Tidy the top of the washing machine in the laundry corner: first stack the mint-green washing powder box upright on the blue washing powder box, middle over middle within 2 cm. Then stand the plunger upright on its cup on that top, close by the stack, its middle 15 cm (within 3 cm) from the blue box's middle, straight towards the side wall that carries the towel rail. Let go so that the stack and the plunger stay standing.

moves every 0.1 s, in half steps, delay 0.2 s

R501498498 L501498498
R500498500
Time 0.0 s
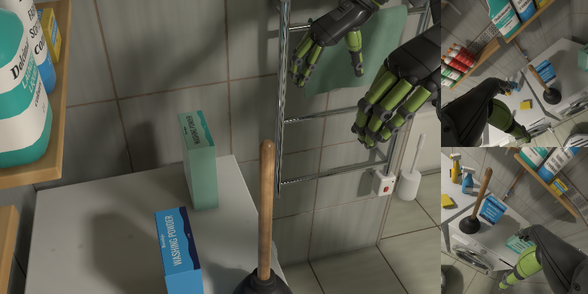C539 R549608433500600500402500478096t515488623i521606624m504606625r487607622l472604602e618580496 L554582361500600500598500522096t515512623i521394624m504394625r487393622l472396602e604564300

R496496507497502501500
R489492521494504503500
R480488537492508507500
R472488555487510507500e504542527
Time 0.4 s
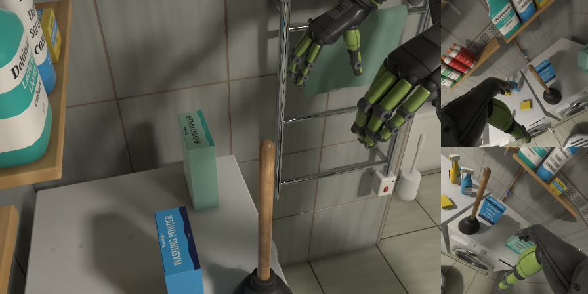C539 R547607435499600497402498479096t515488623i521606624m504606625r487607622l472604602e618582497 L554582361500600500598500522096t515512623i521394624m504394625r487393622l472396602e604564300

R464492567485512508500e503552531
R458500577482512508500e495566534
R451510583483512507500
R444524583482512504500
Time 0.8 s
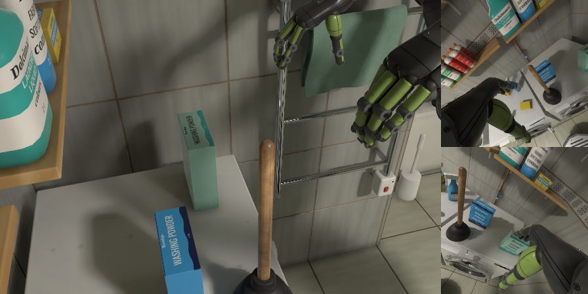C539 R539606449493599486401491488096t515488623i521606624m504606625r487607622l472604602e618594504 L554582361500600500598500522096t515512623i521394624m504394625r487393622l472396602e604564300

R437540578483512502500
R430556567487510500500e449592518 L502500496
R424566548490506497500e436590509
R419574527493500496500e426580498
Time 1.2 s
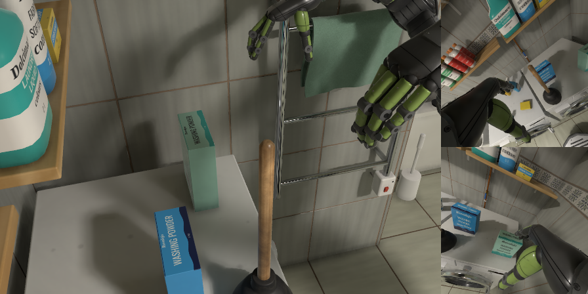C539 R526614466490596474401489498096t515488623i521606624m504606625r487607622l472604602e611613510 L554582361500600500598500522096t515512623i521394624m504394625r487393622l472396602e604564300

R416578504498496495500e419574486
R415574481504494493500e411558475 Le499498502
R418566462510492494500e411538468
R419554447516488495500e408524459
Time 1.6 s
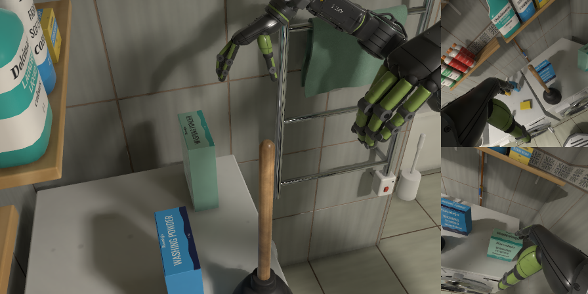C539 R508631468495595470400493496096t515488623i521606624m504606625r487607622l472604602e594628507 L554582361500600500598500522096t515512623i521394624m504394625r487393622l472396602e604564300

R427546438518488496500e414516453
R439530440522488498500e424506452
R449520443522488501500e437494457
R460510449521490502500e447488460 L504498497
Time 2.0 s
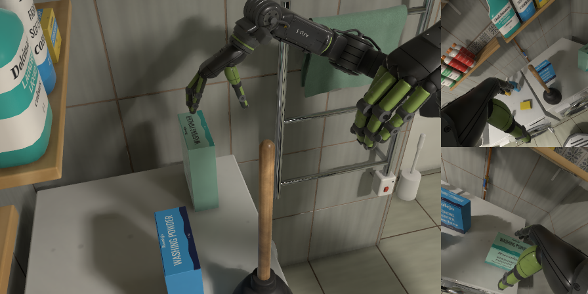C539 R492641457501599483401498486096t515488623i521606624m504606625r487607622l472604602e575632497 L554582361500600500598500522096t515512623i521394624m504394625r487393622l472396602e604564299

R468502458520492502500e457484465
R475496466515494501500
R486496476512496504500
R494496485
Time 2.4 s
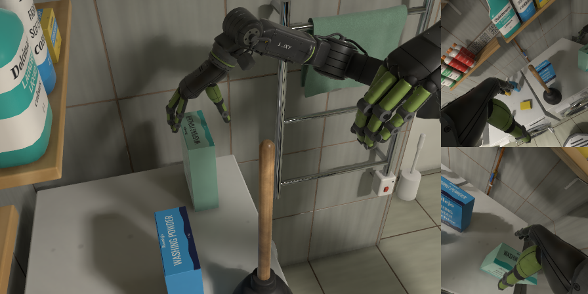C539 R484643448501600497402501480096t515488623i521606624m504606625r487607622l472604602e565629490 L554582360500600500598500522096t515512623i521394624m504394625r487393622l472396602e604564300

R501498494502500501500
R503498499
hold
hold
hold
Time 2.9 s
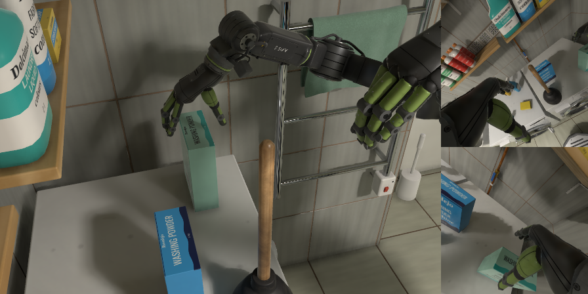C539 R483643447500600500402500479096t515488623i521606624m504606625r487607622l472604602e564629488 L554582361500600500598500522096t515512623i521394624m504394625r487393622l472396602e604564300

hold
R504496497
R505494496
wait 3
R498504521
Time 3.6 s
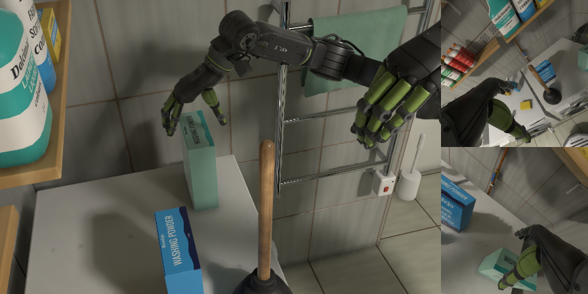C539 R483642447500600500402500479096t515488623i521606624m504606625r487607622l472604602e564629488 L554582361500600500598500522096t515512623i521394624m504394625r487393622l472396602e604564300

R491514545
R486528563
R487542566502498501500
R492554544
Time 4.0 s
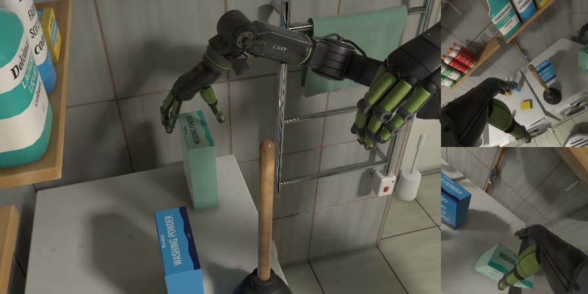C539 R481646455500600500402500479096t515488623i521606624m504606625r487607622l472604602e566630490 L554582360500600500598500522096t515512623i521394624m504394625r487393622l472396602e604564300

R500560516
R504554500
R504544500
R503524499
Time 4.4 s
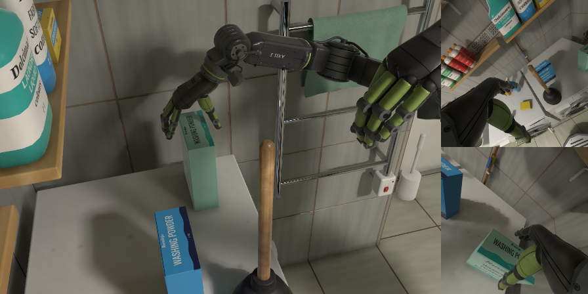C539 R480657461500600500402500478096t515488623i521606624m504606625r487607622l472604602e569633493 L554582361500600500598500522096t515512623i521394624m504394625r487393622l472396602e604564300

hold
hold
hold
Rt500504501i500495501m500495500r500495500l500497502
hold
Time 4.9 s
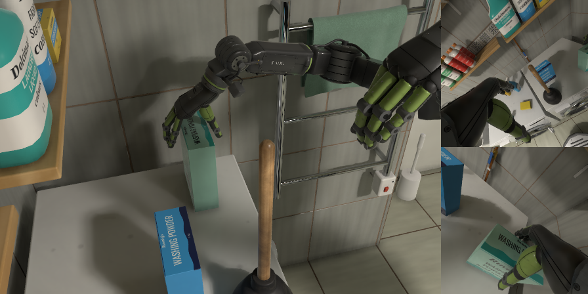C539 R480662461500600501402500478096t515488623i521606624m504606625r487607622l472604602e571635494 L554582361500600500598500522096t515512623i521394624m504394625r487393622l472396602e604564300

Ri500493501m500495500r500495500l500497502
Rt500507500i500494500m500495500r500495500l500496502
Rt500506500i500495500m500495500r500495500
Rt500505500i500496500m500495500r500495500l500497501
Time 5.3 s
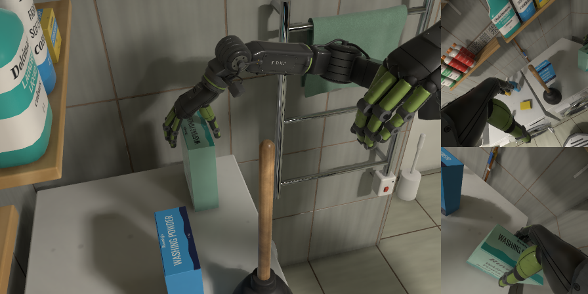C539 R480662461500600501402500478093t515492624i521599626m504601625r488601622l472601604e571635494 L554582361500600500598500522096t515512623i521394624m504394625r487393622l472396602e604564300

Rt500505500i500495500m500495500r500495500l500499501
Rt500506500m500495500r500495500
Rt500506500i500496500m500495500r500495500l501491504
Rt500506500i500495500m500495500r500495500l500499501
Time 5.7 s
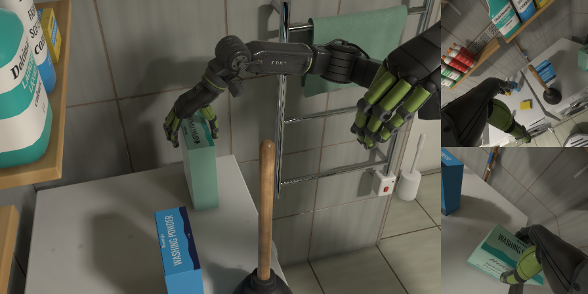C539 R480662461500600501402500478078t515500624i521592626m504594625r488594622l472598606e571635494 L554582361500600500598500522096t515512623i521394624m504394625r487393622l472396602e604564300

Rt500506500m500495500r500495500l500498501
Rt500505500i500495500m500495500r500495500l500495501
Rt499500500i500495500m500495500r500495500l500495502
Rt500499500i500495500m500495500r500495500l500495501
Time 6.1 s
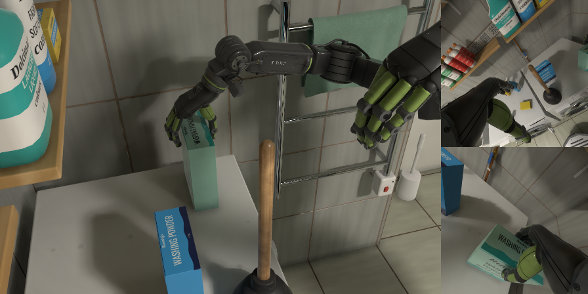C539 R480662461500600501402500478066t515506624i521586625m504587625r488587622l472592608e571635494 L554582361500600500598500522096t515512623i521394624m504394625r487393622l472396602e604564300

Ri500495500m500495500r500495500l500494500
Ri500495500m500495500r500495500l500496500
Ri500495500m500495500r500495500l500496500
Ri501500500m500495500r500495500l500495500
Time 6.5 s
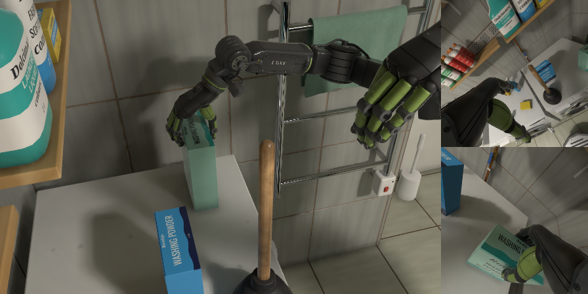C539 R480662461500600501402500478062t515505624i521581625m504582625r488582622l472585609e571635494 L554582361500600500598500522096t515512623i521394624m504394625r487393622l472396602e604564300

Rt500507501i500497500m500499500r500495500l500493500
Rt501522499i500491499m500497499r500498500
Rt502535495i499483497m500493498r500496499
Rt502539492i499481496m500490497r500495499
Rt502538492i499480496m500489498l501497500
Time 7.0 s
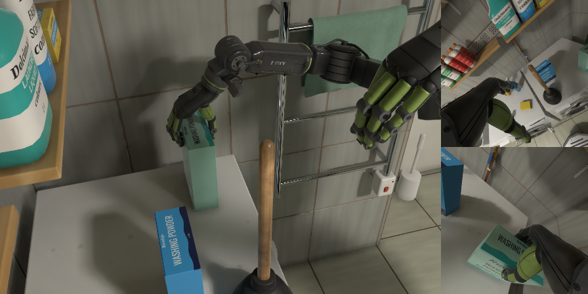C539 R480662461500600501402500478056t515508625i521579625m504579625r488579622l472579609e571635494 L554582361500600500598500522096t515512623i521394624m504394625r487393622l472396602e604564300

hold
Ri500479496
Rl500497500
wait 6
R504494497
R502474492500502500500
R502452483
R501424469
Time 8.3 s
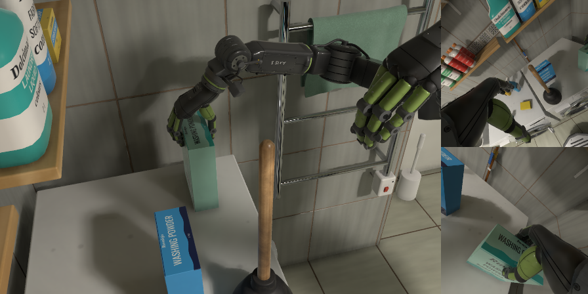C539 R480662461500600501402501478055t515508625i521578625m504579625r487579622l472578609e571635494 L554582361500600500598500522096t515512623i521394624m504394625r487393622l472396602e604564300

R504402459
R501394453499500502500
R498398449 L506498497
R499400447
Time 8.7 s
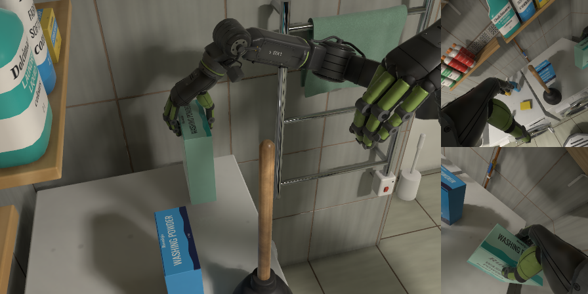C539 R479648455500600500402500479055t517508625i521579626m504579625r487579622l472578609e566631491 L554582361500600500598500522096t515512623i521394624m504394625r487393622l472396602e605564300

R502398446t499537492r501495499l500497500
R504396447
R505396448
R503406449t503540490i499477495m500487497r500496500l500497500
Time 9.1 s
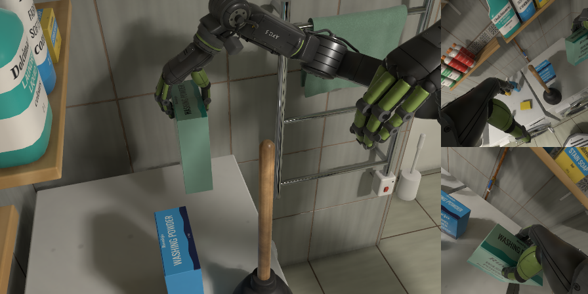C539 R478628444500600500402500479055t516508625i521579626m504579625r488578621l472577609e558623481 L554582361500600500598500522096t515512623i521394624m504394625r487393622l472396602e605564300

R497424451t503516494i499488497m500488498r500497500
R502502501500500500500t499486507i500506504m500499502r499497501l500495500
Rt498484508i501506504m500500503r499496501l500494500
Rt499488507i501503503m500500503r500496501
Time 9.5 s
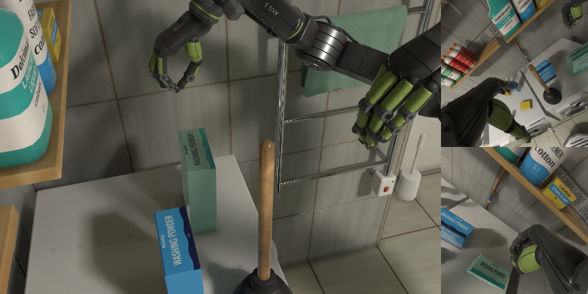C539 R478609434500600500402500478000t517547616i520556622m504562622r488572621l472574609e552610469 L554582360500600500598500522096t515512623i521394624m504394625r487393622l472396602e604564300

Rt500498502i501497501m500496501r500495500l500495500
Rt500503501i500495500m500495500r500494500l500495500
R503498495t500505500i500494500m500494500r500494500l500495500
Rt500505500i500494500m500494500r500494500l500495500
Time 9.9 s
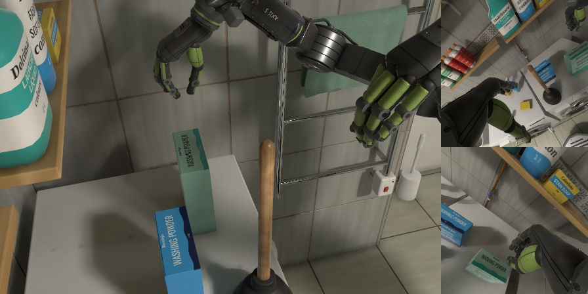C539 R479614438500600499402500479011t515534624i521559626m504561626r487566622l472566609e553613473 L554582361500600500598500522096t515512623i521394624m504394625r487393622l472396602e604564300

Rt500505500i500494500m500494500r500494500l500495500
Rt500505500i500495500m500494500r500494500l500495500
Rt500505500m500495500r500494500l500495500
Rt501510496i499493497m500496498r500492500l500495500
